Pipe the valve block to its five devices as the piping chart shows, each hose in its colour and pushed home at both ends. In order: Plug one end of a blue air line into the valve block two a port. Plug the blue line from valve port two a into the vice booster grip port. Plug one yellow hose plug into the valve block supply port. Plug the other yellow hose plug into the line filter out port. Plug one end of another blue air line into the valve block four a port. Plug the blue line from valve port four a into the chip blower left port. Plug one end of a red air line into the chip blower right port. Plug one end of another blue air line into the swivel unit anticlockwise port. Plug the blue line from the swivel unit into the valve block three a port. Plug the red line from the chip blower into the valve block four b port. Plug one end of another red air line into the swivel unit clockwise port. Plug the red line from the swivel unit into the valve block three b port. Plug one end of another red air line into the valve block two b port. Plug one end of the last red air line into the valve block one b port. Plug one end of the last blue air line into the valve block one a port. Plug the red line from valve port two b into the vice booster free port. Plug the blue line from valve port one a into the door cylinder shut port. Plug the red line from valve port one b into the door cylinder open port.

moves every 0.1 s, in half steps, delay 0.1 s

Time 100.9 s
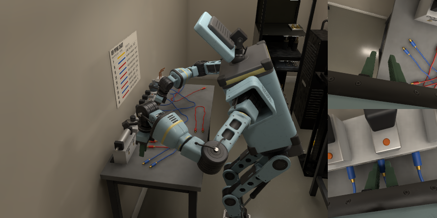C529 R478721649459591509522500598014e561666691 L472685487482598504521500598028e539659444

R502498500498500500500
hold
hold
R502498500500500500515
hold
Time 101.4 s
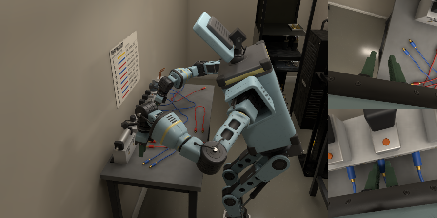C529 R478721649459591509522500598014e561666692 L471685487483598504521500598028e539659444

R502498500
hold
hold
hold
hold
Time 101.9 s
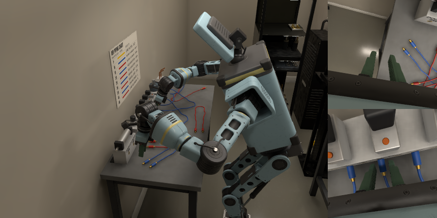C529 R479721649459591509522500598029e562666692 L471685488483598504521500598028e539659444

R504490499
R508478500500502500500
R518464506500506500500
R530458514500512500500
R547462532500526500500
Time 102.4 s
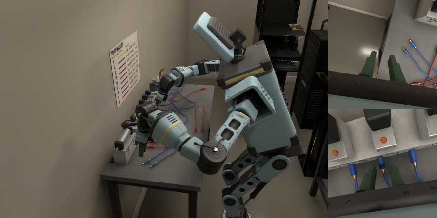C529 R481717649459591510524500597029e563665693 L471685487483598504521500598028e539659444

R562472553500540500500e537482536
R572486571500552500500
R579496582500558500500
R582502587500562500500
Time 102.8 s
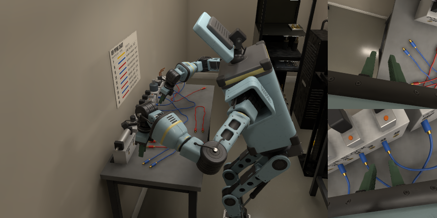C529 R493711659463591520549500587029e571662700 L471685487483598504521500598028e539659444

R585504589500564500500
R585504591500564498500e561488531
R585504589500564498500e563482530
R585504589500564498500
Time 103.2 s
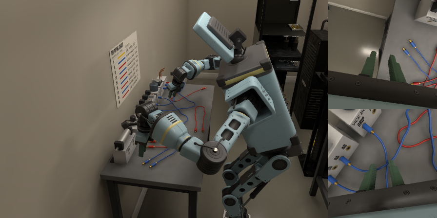C529 R511711678476591535583501556029e584661708 L471685488482598504521500598028e539659444

R585504589501564498500
R582502587500564500500
R585502589500564500500
R585502589500564500500
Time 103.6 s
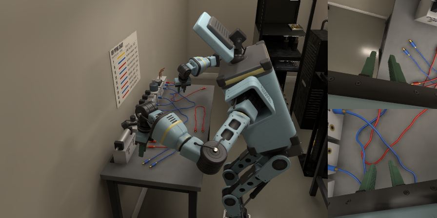C529 R529712697495591542599500511029e599658713 L471685488483598504521500598028e539659444

R584502587500564498500
R585504589500564498500
R582504587500562500500
R584502587500562500500
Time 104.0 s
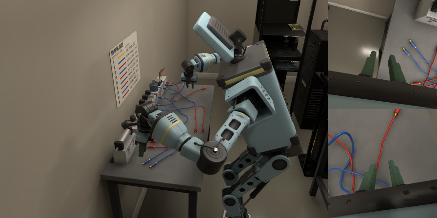C529 R548712716516591539593499464029e613653716 L471685487483598504521500598028e539659444

R584502587500562500500
R577506583502558500500
R568514572500552500500
R554522555500540500500
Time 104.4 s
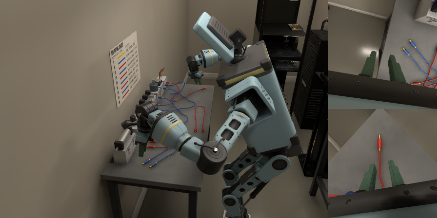C529 R565713735531591528568500426029e624648716 L471685488482598504521500598028e539659444

R535526537500528500500
R519526520
R506522509500504500500
hold
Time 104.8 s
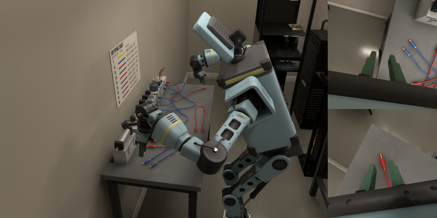C529 R574718744537591520549499413029e626647716 L471685488483598504521500598028e539659444

hold
R500500500
hold
R500502500
R500510500501498498500
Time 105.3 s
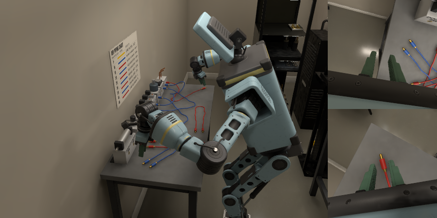C529 R574720744537591520549499413029e626647716 L471685488483598504521500598028e539659444

R502522501501494498500
R502536501500492498500
R502544501500492500500
R500538500
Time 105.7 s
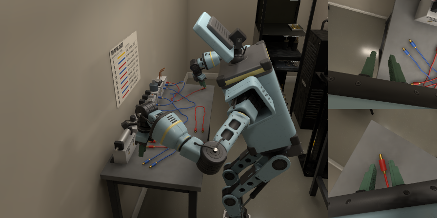C529 R574726744537590522553499415029e625649716 L471685488483598504521500598028e539659444

R500524500500498500472
R500512500500500500500
hold
hold
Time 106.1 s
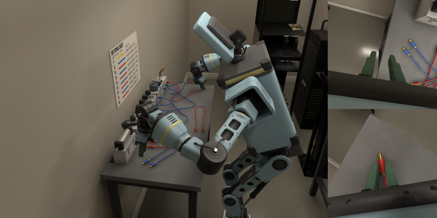C529 R574729744536590523554500416014e624650716 L471685487482598504521500598028e539659444

R500502502
R500496502500496500500
R500484502500492500500
R502462500500484500500
R500444498500476500500
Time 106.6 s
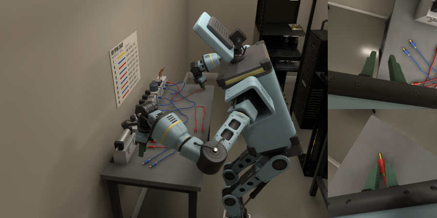C529 R574728744536590524556499417014e625649716 L471685488483598504521500598028e539659444

R500432498500470500500
R498426499500466500500
R489432490500464500500
R476442477500462500500
